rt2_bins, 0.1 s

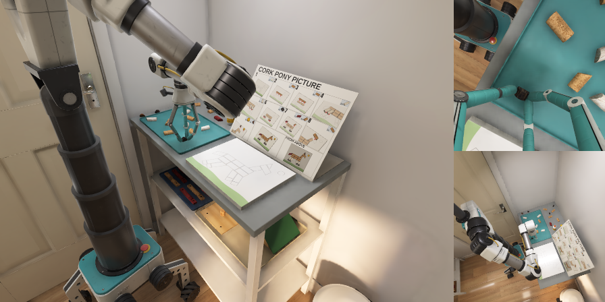R 345 -102 36, -1 1 -100, 99 -11 -1, 13, tips 0 -29 199, 4 1 200, -5 1 200. Base. Camera -180 -805 532, 61 57 -55, 68 -73 0

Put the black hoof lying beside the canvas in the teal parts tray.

0 128 128 128 128 128 128 255 128 128 128 128 128 128 128 128 128 128 128 128
